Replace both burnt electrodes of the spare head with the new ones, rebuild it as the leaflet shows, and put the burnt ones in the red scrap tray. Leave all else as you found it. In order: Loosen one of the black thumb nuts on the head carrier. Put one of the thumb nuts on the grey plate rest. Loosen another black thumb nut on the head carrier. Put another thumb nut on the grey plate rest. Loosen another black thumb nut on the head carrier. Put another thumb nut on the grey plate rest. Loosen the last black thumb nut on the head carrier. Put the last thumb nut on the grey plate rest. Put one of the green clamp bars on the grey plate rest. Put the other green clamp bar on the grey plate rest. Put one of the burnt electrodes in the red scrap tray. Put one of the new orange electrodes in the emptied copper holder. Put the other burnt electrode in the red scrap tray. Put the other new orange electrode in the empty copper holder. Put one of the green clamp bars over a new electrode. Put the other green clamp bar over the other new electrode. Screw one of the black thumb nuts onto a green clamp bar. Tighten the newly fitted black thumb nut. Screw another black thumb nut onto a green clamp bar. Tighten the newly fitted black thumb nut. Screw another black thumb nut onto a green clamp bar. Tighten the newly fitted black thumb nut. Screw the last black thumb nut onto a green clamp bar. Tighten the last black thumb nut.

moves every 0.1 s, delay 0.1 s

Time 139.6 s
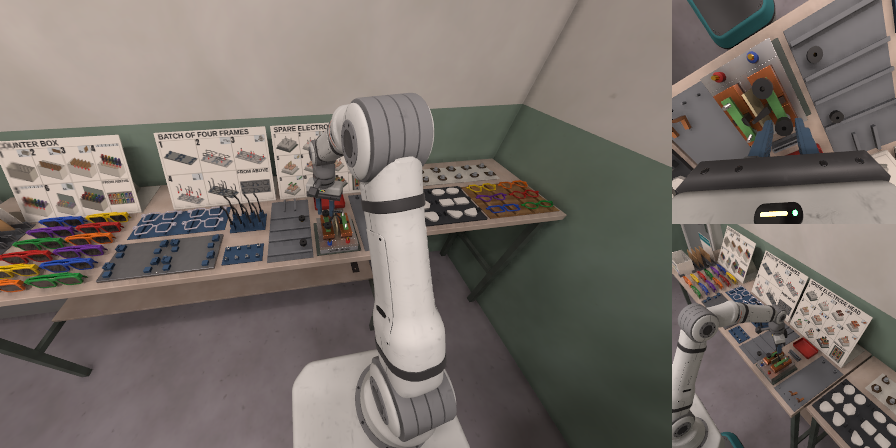C545 R494635399500600500406500533031e517531320

R500500500500555500500
R500500500500555500500
R500500500500556500500
R500499500500556500500
R500499500500555500500
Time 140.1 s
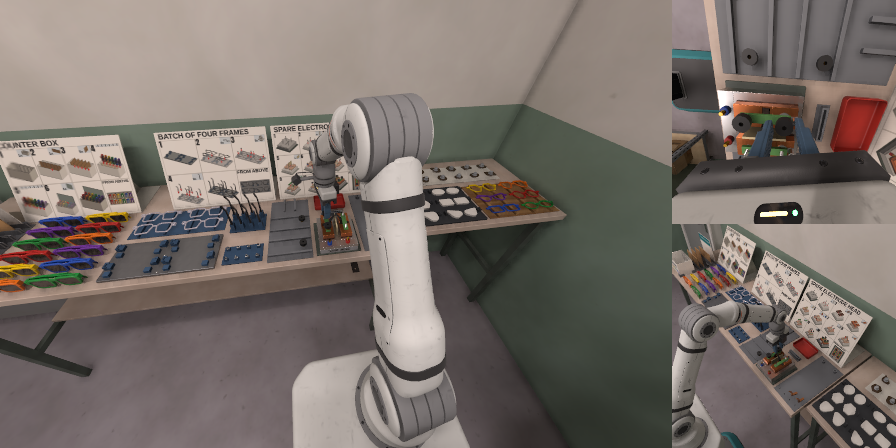C545 R494635398500600500470500595031e517532320

R501500500500555500500
R500500500500556500500
R500500500500556500500
R500500500500552499489
R500500499500533499500
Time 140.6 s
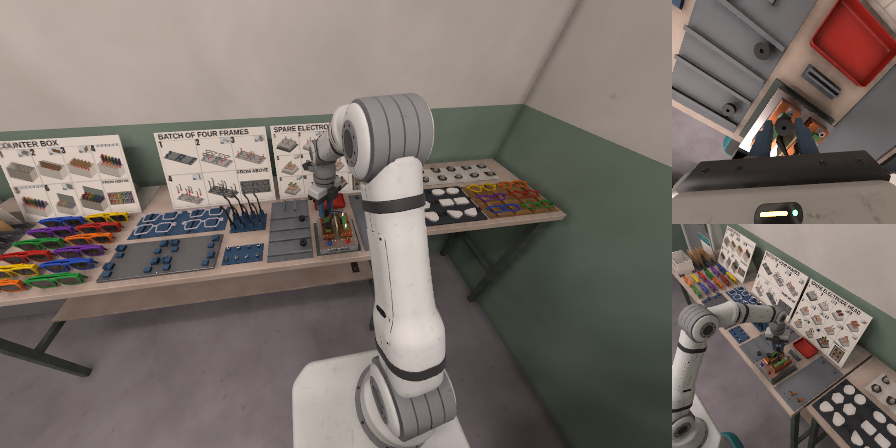C545 R494635398500600499573501568031e517532320

R500499499500512500500
R500499500
hold
hold
R500499500500496500500
R500499500500477500500
